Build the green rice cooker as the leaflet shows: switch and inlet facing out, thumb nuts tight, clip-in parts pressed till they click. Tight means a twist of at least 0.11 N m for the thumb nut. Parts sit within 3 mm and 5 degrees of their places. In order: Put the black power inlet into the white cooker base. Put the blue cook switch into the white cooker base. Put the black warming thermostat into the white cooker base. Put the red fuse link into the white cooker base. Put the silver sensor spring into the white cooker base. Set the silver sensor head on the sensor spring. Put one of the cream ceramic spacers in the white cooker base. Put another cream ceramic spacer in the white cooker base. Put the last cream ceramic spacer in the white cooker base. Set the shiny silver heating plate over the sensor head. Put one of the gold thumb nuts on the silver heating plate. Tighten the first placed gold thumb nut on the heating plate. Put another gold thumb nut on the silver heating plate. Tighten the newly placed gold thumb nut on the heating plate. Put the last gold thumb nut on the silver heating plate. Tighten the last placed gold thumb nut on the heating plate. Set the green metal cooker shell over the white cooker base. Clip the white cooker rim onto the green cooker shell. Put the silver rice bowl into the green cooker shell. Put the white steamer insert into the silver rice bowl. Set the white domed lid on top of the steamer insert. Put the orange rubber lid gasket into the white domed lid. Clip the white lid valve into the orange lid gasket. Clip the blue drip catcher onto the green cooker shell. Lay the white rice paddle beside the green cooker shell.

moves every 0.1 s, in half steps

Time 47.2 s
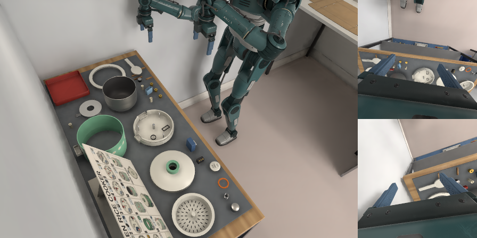C552 R463725569498600499543500410110e531697586 L532683494500600500544500410110e593652458

R500500500500500500460 L500500500500500500460
R494480500496500507460 L515498495499500504460e522490491
R484446502489500520460 L538496486495500511460e555482483
R473414502481500535460e500506506 L560494477491500519460e586484476
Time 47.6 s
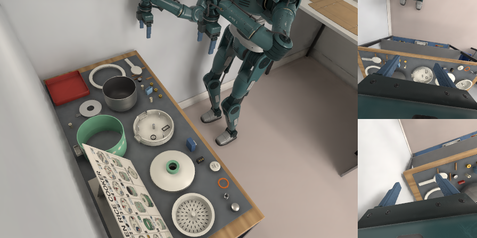C552 R460718569489599494543500410086e531697586 L537682492495600497544500410084e598650456

R469396501476500546460e494516521 L571492474488500524460
R468400502477500545460e487516529 L568492474488500524460
R473412502483500536462e482508525 L559492478489500517464
R480442501489500523500e486500515 L539494485493500510500
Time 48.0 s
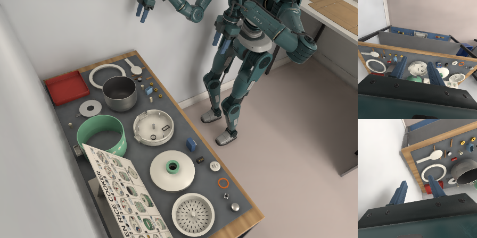C552 R455698570461590481543500410050e529700590 L550680487480597489544499410048e619650453

R490474499
L503500497
R500502500
hold
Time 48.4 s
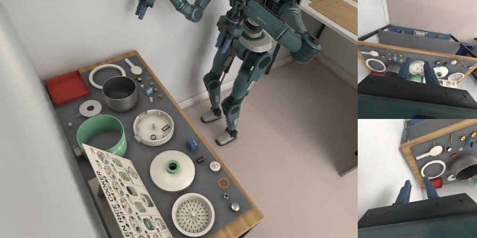C552 R454697570459589480543500410035e528700591 L551680486479597489544499410035e623649453

R501506501e500506500 L500506500e500506500
R500520500e500520500 L500520500e500520500
R500536500e500536500 L500534500e500536500
R500544500e500544500 L500542500e500544500
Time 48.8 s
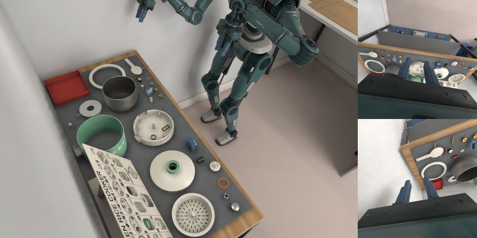C552 R454702570459589480543500410035e528704591 L551685486479597489544499410035e623653453

R500540500e500542500 L500540500e500542500
R500528500e499530499 L500528500e500530500
L500512500
hold
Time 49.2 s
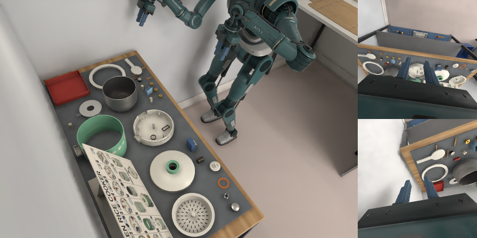C552 R454706570459589480543500410035e528710591 L551690486479597489544499410035e623660453

hold
hold
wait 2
B503503501
B507507501
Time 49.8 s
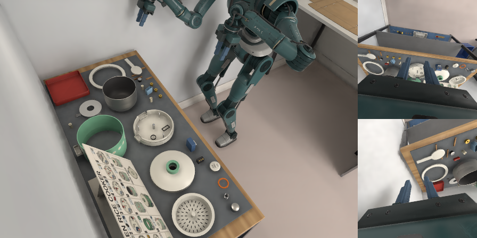C552 R454706569459589480544500410035e528710590 L551690486479597489544499410035e623659452

B511512502
B515517503
B519522504
B523525505
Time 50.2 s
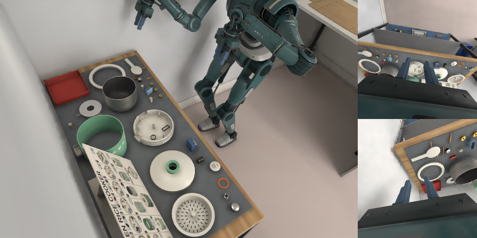C552 R452706560459589480544500410035e525710581 L550690477479597488545499411035e621659444

B526528505
B529531506
B531534506
B533537507
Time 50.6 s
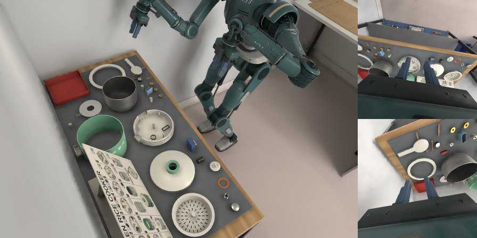C552 R447706540460589479546500411035e521710563 L547690460479597488546499411035e619659428

B534539507
B535539507
B536539507
B536539508
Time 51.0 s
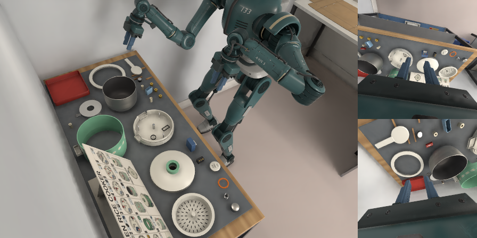C552 R443706516460589478548500412035e515710540 L544690437479597488548499412035e616659407

B535539508
B534538507
B532536506
B530533506
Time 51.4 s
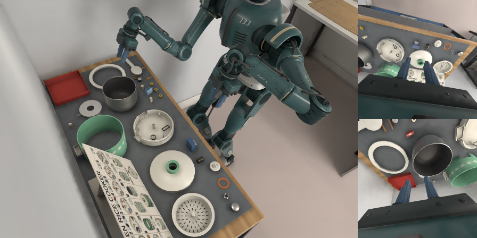C552 R438707492461589478549500413035e511710518 L541690415480597487550499413035e615659386

B527530506
B525527505
B521523504
B518519504
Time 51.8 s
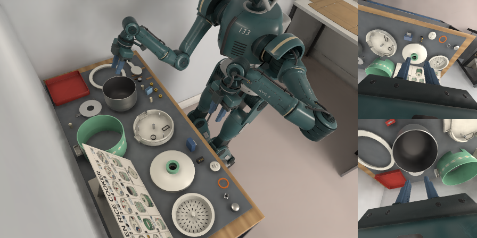C552 R435707474461589477551500414035e507710501 L539690399480597487551499414035e613659371

B513515503
B509510502
B505505501
hold
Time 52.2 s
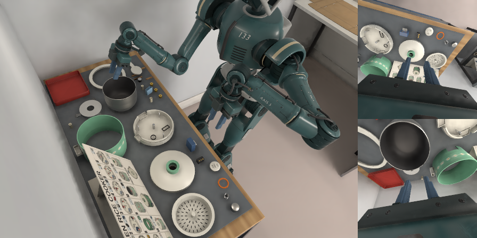C552 R434707467461589477551500414035e506710495 L539690392480597487552499414035e613659365

hold
R500500500
hold
hold
hold
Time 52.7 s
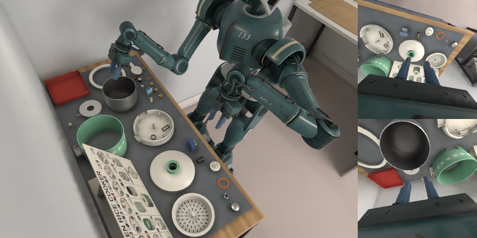C552 R434707467461589477551500414035e506710495 L539690393480597487552499415035e613659366

hold
R500498500
R496490499497500503500
R491476497496498507500e488496507
R487458496493498513500e476494516
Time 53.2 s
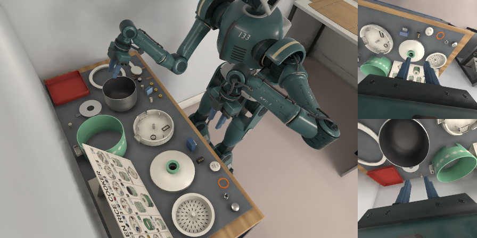C552 R433703466458587475552500415035e505709495 L539690393480597487552499414035e613659365

R483440495491496516500e467490521
R481422494488494522500e460486525
R484408491487490526500e452482531
R491398489487488529500e446476540
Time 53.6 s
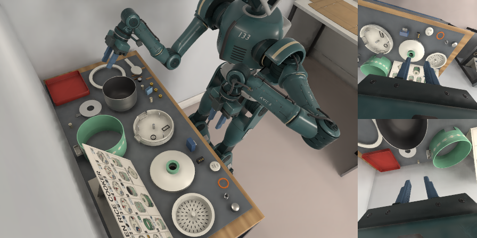C552 R430686465446577465556502417035e497707500 L539690393480597487552499415035e613659365

R500390489487484529500e441470546
R512388487488480530500e439464553
R526394486491476530500e438458560
R541404489494474527500e439452569
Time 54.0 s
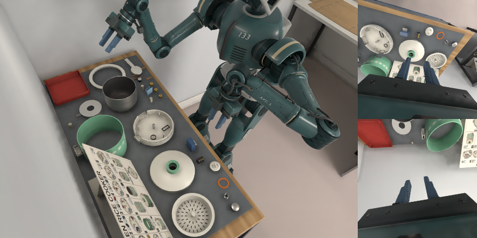C552 R433663462437561452566510426035e485699511 L539690393480597487552499414035e613659365

R555418491501472523500e440444576
R565434492506472520500e443432581
R569456491512474517500e449424587
R566480494515480514500e459418585
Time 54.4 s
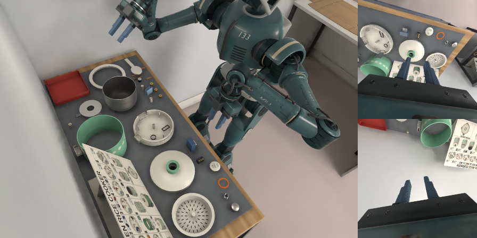C552 R447652460439556444576524440035e473685528 L539690393480597487552499414035e613659365

R558502500517488505500e469416580
R547524511518494498500e480418577
R538542527520500491500e489424582
R528556543519506485500e499426584
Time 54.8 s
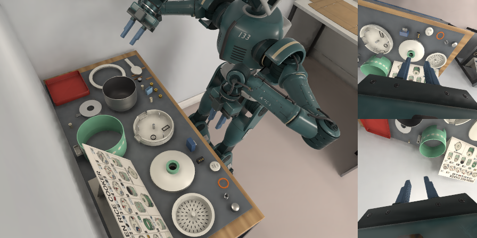C552 R456657464441564451578530445035e468669544 L539690393480597487552499415035e613659365

R520562557519512480500e504434586
R518568569518518475500e515440583
R515570577516522471500e520452581
R517568582513526468500e524464577
